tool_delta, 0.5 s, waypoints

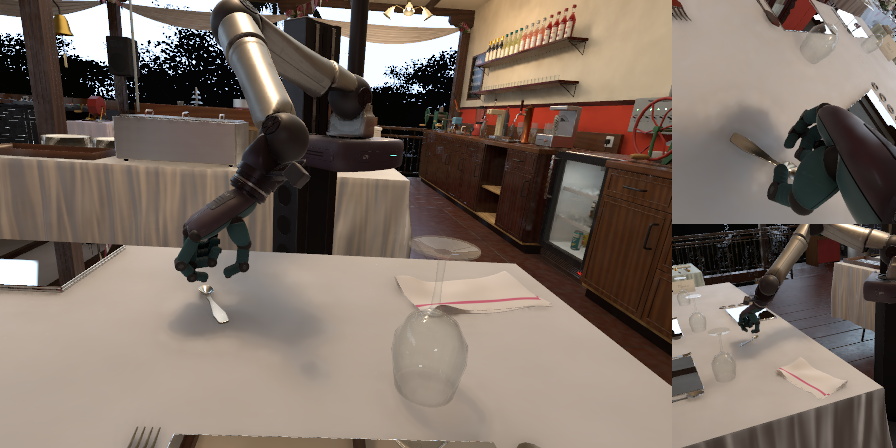R -163 249 527, 1 100 0, -84 1 -54, 11, tips 17 28 107, 17 65 108, 7 44 74, -10 40 66, -21 39 59. Camera 285, 2 27 96, 100 -6 0

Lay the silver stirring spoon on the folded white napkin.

R500503522500500501501t500500500i500500500m500500500r500500500l500500500
